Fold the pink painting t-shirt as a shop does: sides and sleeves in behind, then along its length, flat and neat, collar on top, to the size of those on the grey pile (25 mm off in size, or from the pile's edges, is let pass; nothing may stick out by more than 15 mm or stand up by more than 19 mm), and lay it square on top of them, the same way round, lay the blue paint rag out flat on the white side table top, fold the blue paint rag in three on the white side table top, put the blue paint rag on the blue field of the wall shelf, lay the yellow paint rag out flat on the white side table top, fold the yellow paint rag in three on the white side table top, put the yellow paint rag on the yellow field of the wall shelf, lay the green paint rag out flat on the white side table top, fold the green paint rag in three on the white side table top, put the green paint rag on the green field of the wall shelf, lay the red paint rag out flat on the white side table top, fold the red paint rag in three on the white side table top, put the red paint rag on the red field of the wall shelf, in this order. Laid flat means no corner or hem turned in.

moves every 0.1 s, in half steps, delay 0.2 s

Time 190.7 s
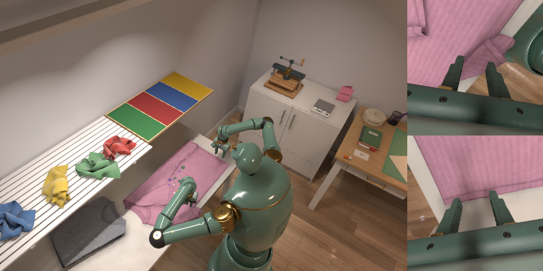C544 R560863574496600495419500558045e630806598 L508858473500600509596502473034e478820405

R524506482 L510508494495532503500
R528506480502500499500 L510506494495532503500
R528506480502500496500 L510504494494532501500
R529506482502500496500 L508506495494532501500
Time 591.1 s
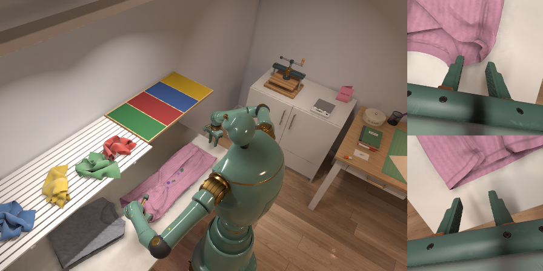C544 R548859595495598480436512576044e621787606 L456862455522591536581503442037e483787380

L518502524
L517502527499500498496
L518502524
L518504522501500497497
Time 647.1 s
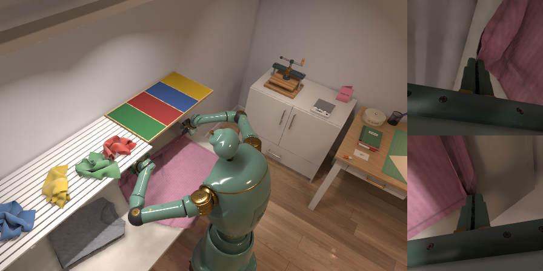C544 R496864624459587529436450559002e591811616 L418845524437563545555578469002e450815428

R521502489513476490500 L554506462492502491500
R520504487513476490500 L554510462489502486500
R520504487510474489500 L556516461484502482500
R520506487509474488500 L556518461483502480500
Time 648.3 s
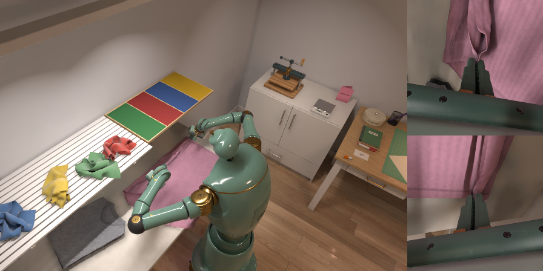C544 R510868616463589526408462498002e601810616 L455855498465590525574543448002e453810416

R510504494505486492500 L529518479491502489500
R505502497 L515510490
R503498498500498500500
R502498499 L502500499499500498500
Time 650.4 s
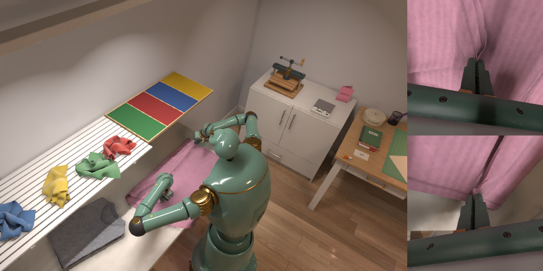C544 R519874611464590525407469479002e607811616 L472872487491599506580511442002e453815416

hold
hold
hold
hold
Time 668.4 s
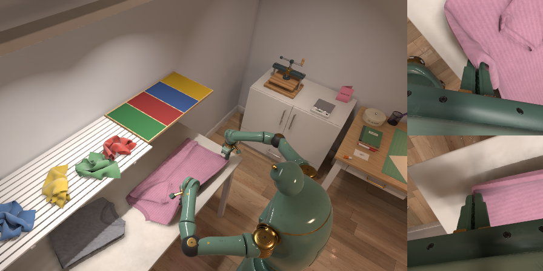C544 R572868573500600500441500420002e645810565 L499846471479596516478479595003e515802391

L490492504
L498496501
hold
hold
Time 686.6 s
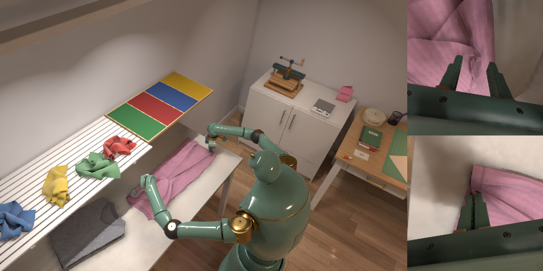C544 R545875594500600500501500400002e616817578 L447859502482586547466450580041e494817414

L501496497487524520500
L501496497487526517500
L501498497488528515500
L501498497488528515500
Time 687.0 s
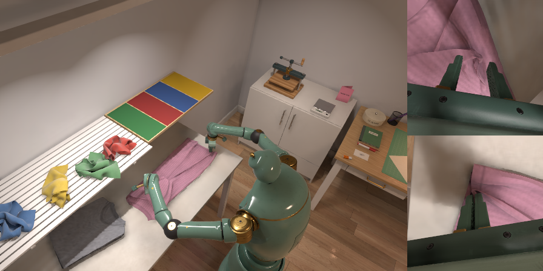C544 R545875594500600500501500400002e616816578 L447858502475587543490454588041e494815414

L502498499488526515500
L503498501488528515500
L503498501488528515500
L502496499488528515500
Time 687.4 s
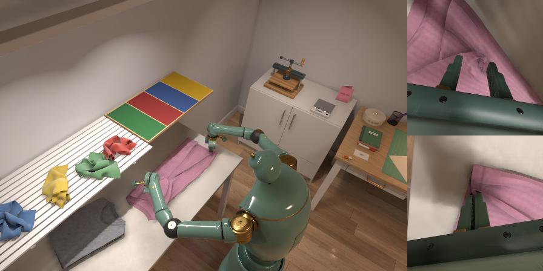C544 R545875594500600500501500400002e616816578 L447858501474588540513462592041e494814415

L502496499488528515500
L500498500488528515500
L500498500488528515500
L502498499488528515500
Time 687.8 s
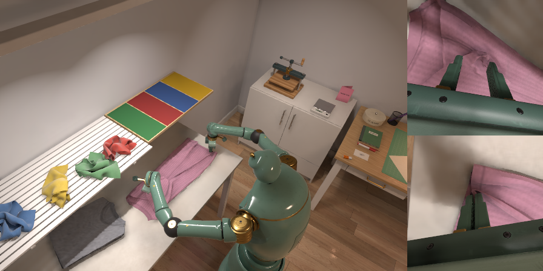C544 R545875594500600500501500400002e616816578 L447858501473589537537474589041e494814416

L502496499488528515500
L502496499488528515500
L500496500488528515500
L500498500489526516500
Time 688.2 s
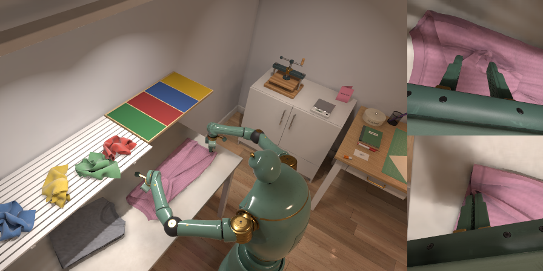C544 R545875594500600500501500400002e616816578 L447858501471589535555485582041e494814417

L500498500490528514500
L500498500490528514500
L500498500489528512500
L501502502487530510500
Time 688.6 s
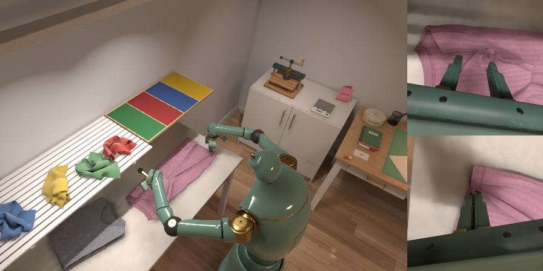C544 R545875594500600500501500400002e616816578 L447857501469589534575501567041e494814417

L501502502487530510500
L501502502487530510500
L499502503489530509500
L499502503489530509500
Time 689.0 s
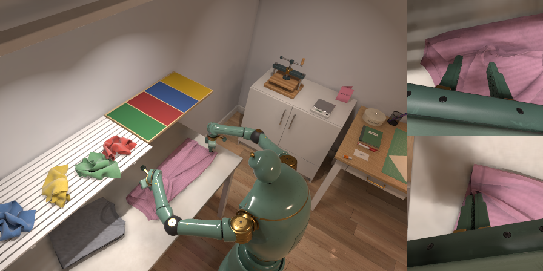C544 R545875594500600500501500400002e616816578 L447858502469589533587513547041e494814418

L500504500489530509500
L501504502489530509500
L501504502489530509500e499494506
L501504502487530510500
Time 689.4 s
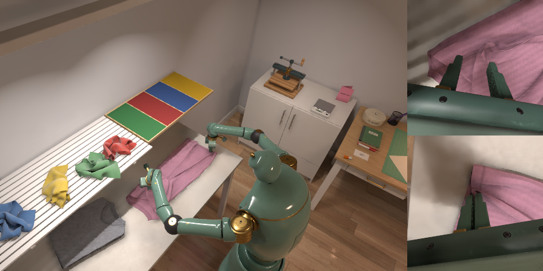C544 R545875594500600500501500400002e616816578 L447859502470590532594521527041e494814419

L500502500487530510500
R500498500 L501500502489530509500
L501500502489530509500
L499502503489530509500
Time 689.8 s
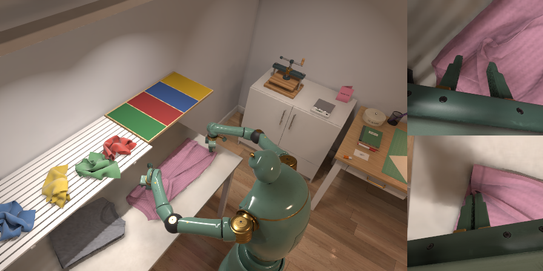C544 R545875594500600500501500400002e616816578 L447860502471591531595531500041e494814421

L498504501489530509500
L500504500487530510500
L501502502489526509500
L501500502493520507500
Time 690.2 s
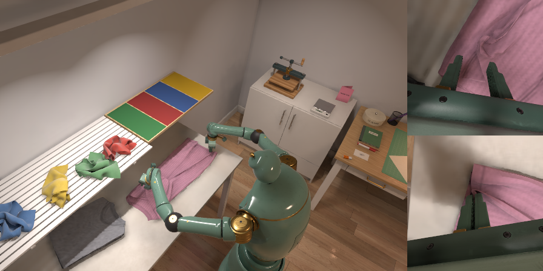C544 R545875594500600500501500400002e616816578 L446861503472591530591535478041e494814422

L500498500498512504500
L502498499498504501500
hold
hold
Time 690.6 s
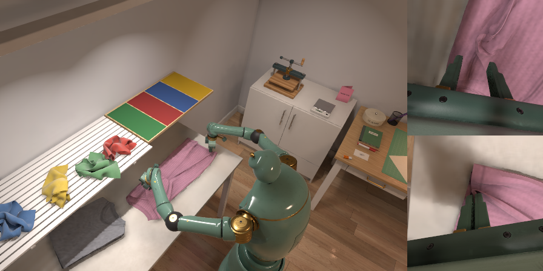C544 R545875594500600500501500400002e616816578 L446861503472591529584538462041e495814423

hold
L499504503
L501508509
L502514518502498499500
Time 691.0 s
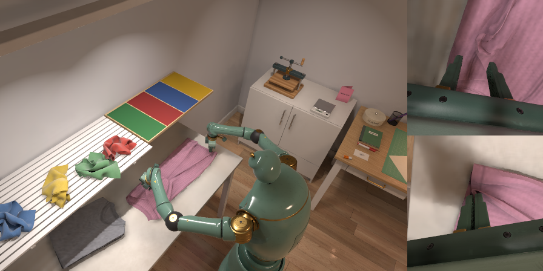C544 R545875594500600500501500400002e616816578 L446861504472592529584538462041e495814424

L500516523503496501503
L500518523
L501522521500496500496
L500524514
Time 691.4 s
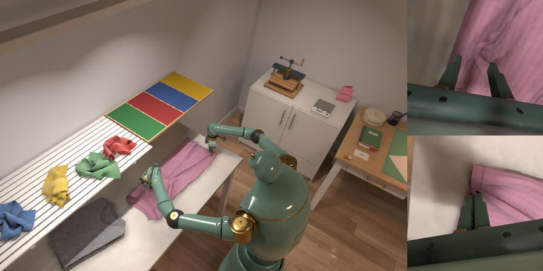C544 R545875594500600500501500400002e616816578 L446865508472591529585538464044e496816429

L500524512
L498520508
L499514506503500501487
L498508501
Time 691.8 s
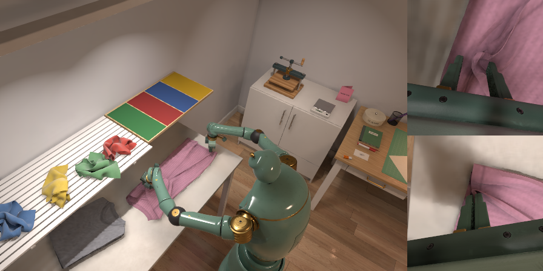C544 R545875594500600500501500400002e616816578 L446870511472592529586538465039e498818433

L500504500500500500487
L502502499
L502502499500500500493
L501502497500500500493
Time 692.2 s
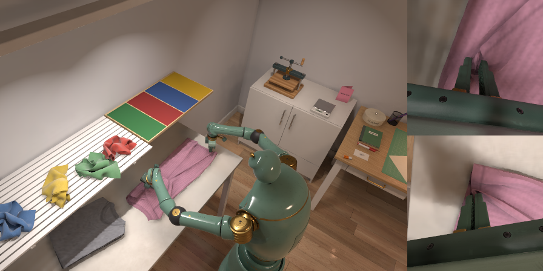C544 R545875594500600500501500400002e616816578 L446872511472591529586538465013e498818433

L502502499500500500495
L502502499
hold
L502498499
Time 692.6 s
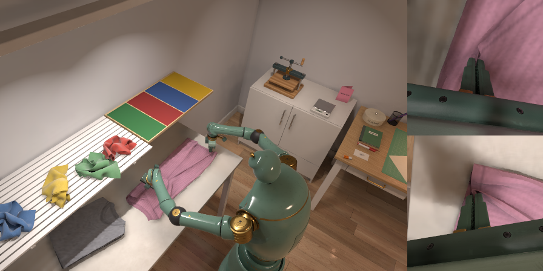C544 R545875594500600500501500400002e616816578 L446873511472591529586538465002e498819433

L503494498
L506484494
L507474493
L510468494
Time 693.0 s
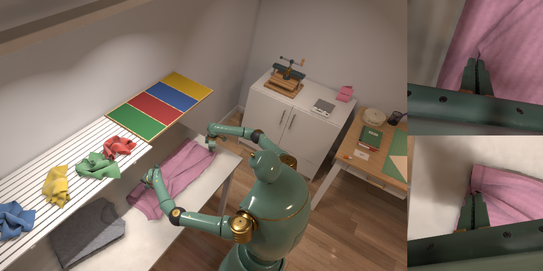C544 R545875594500600500501500400002e616816578 L446871511471591529586538465002e497819432

L512468493
L508478495
hold
hold
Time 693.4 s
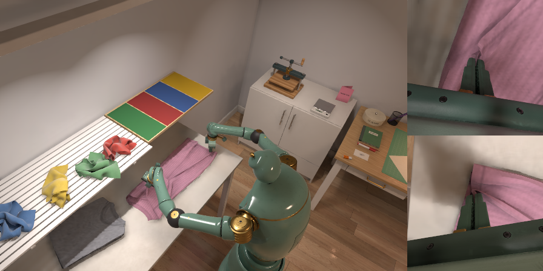C544 R545875594500600500501500400002e616816578 L448866509471591529586538465002e496817429

L502498499
hold
hold
hold
hold
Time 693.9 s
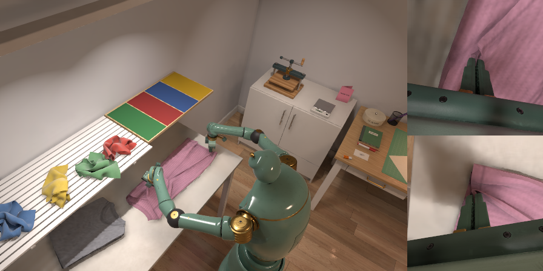C544 R545875594500600500501500400002e616816578 L448865509472591529586538465002e496816429

hold
R503496498 L505488497498502501500
R505494497500502500500 L510474494496502500500
R507490493500506500500 L519458488494504499500e493472488
R511486491502508499500 L527448486493504500500
R511484491502506499500 L528442485493504500500
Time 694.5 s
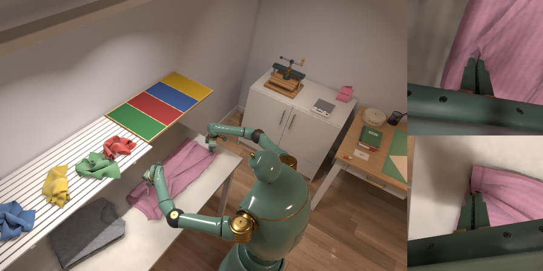C544 R545874593500600500498500400002e617816578 L450860508472592528585537463002e495813427

R511484491500506500500 L527442483492506498500
R511486491500508500500 L529442482492506498500
R513486490500508500500 L529444479492504498500
R513486490500508500500 L536448478491504496500
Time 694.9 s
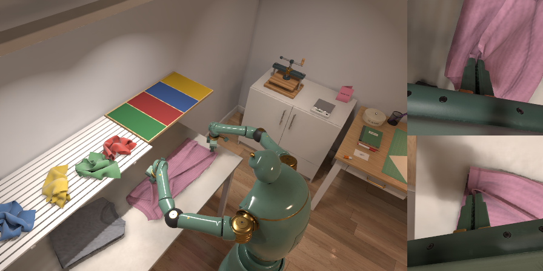C544 R547871591500600501494501400002e619814579 L456850505473593524584535458002e494808424

R514486489500510500500 L541452475490506495500
R514486489500512500500 L542456474491506494500
R516486488500510500500 L544456473491506494500
R518488487500510500500 L548458470490506495500
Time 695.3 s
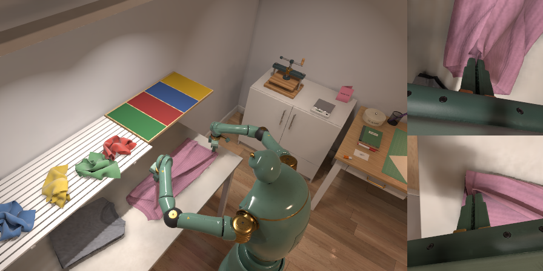C544 R550868589500600501485501401002e623812581 L465838500476595519583530453002e493800420

R518490487499510498500 L549460469489506493500
R519490486499512498500 L552468466489504490500
R522492486500512500500 L554478462491504489500
R524492485500512500500 L557482462490504487500
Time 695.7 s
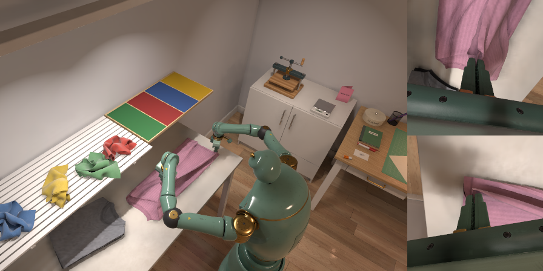C544 R554866587501600501479501402002e626811582 L474830494480597514582524448002e493795417

R524494482500514500500 L558484464489504486500
R523498481500514500500 L556494465489504486500
R524500482500514500500 L554506462490504487500
R524504482500516500500 L553516460490504485500
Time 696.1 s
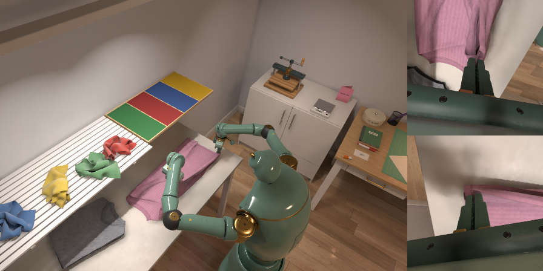C544 R559865583500600501469501405002e631810583 L485827486489599507582513444002e493789412

R526506481497516499500 L551526461490506485500
R524512485497516499500 L544538465494504490500
R520514487500514500500 L538544470
R515510490500510500500 L528536478498500497500
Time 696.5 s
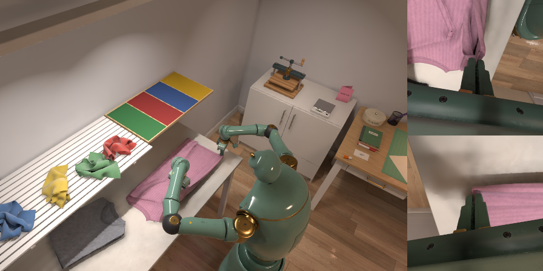C544 R564867579500600500457500410002e637810584 L497833477498600501581502441002e493790405

R508506495500508500500 L520524483
R503504498 L512512493
L503504498
hold
